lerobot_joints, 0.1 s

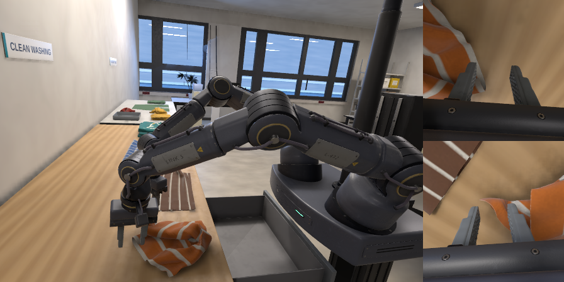R joints 1 69 11 62 -37 57 -16, 614 -140 858, 0 0 -100, -66 75 0, 36. L joints -7 74 8 50 -27 54 -58, 658 44 876, 10 -13 -99, 99 15 8, 44. Torso joints 592. Base. Camera 591 600 1318, -22 -94 -28, -98 21 7
{"right_j1.pos": 1.3, "right_j2.pos": 68.9, "right_j3.pos": 10.6, "right_j4.pos": 61.8, "right_j5.pos": -36.8, "right_j6.pos": 56.7, "right_j7.pos": -16.2, "right_grip.pos": 33, "left_j1.pos": -7.0, "left_j2.pos": 74.5, "left_j3.pos": 8.4, "left_j4.pos": 50.5, "left_j5.pos": -26.6, "left_j6.pos": 54.1, "left_j7.pos": -58.3, "left_grip.pos": 40, "t1.pos": 592.1, "forward.pos": 0.0, "left.pos": 0.0, "turn_left.pos": 0.0}

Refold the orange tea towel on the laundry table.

{"right_j1.pos": 0.3, "right_j2.pos": 69.0, "right_j3.pos": 8.7, "right_j4.pos": 61.4, "right_j5.pos": -34.7, "right_j6.pos": 56.2, "right_j7.pos": -7.4, "right_grip.pos": 33, "left_j1.pos": -7.1, "left_j2.pos": 75.2, "left_j3.pos": 8.4, "left_j4.pos": 49.7, "left_j5.pos": -26.4, "left_j6.pos": 53.8, "left_j7.pos": -57.7, "left_grip.pos": 40, "t1.pos": 592.2, "forward.pos": 0.0, "left.pos": 0.0, "turn_left.pos": 0.0}
